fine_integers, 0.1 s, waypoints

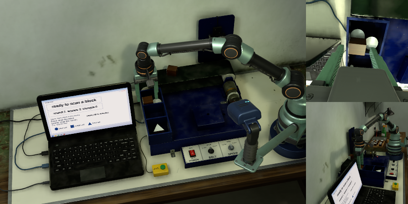R 506 223 79, 0 0 -100, -71 -70 0, 55. Camera -322 1237 1482, 42 -53 -74, -82 -58 -5
50618,22298,7886,28978,-12098,-21,5503

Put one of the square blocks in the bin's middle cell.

50679,22215,7261,28982,-12093,-21,5503
